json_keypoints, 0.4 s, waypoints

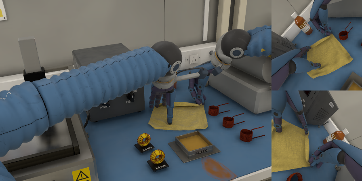R 855 -184 21, 1 0 -100, 91 42 1, 0, tips 12 35 143, 24 41 142, 6 45 143, -11 42 138. L 774 -27 17, -21 -2 -98, -96 21 20, 87, tips 20 -64 140, 27 -160 111, 4 -172 117, -18 -163 113. Camera 144 291 463, 86 -29 -43, -35 -94 -5
{"right": {"points": [854.3, -183.7, 140.6, 845.9, -188.0, 20.5, 864.1, -179.6, 20.6], "thumb": [12.4, 34.6, 143.5], "index": [23.9, 41.3, 142.4], "middle": [6.1, 45.3, 142.8], "ring": [-10.6, 41.6, 137.8]}, "left": {"points": [799.0, -24.9, 134.4, 722.7, -16.1, 27.8, 825.0, -38.4, 6.3], "thumb": [19.8, -64.5, 139.9], "index": [27.3, -160.4, 111.2], "middle": [4.1, -172.3, 117.4], "ring": [-18.0, -162.7, 112.5]}}

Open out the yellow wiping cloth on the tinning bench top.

{"right": {"points": [854.5, -183.9, 140.3, 846.0, -188.2, 20.2, 864.5, -179.6, 20.3], "thumb": [17.2, 60.2, 139.8], "index": [19.0, 29.5, 135.9], "middle": [5.6, 37.0, 138.5], "ring": [-10.6, 41.9, 137.8]}, "left": {"points": [799.4, -25.0, 131.1, 717.2, -14.9, 26.2, 829.8, -39.2, 1.7], "thumb": [16.8, -45.7, 144.8], "index": [27.4, -160.5, 111.1], "middle": [4.1, -171.7, 118.2], "ring": [-18.2, -162.8, 112.6]}}
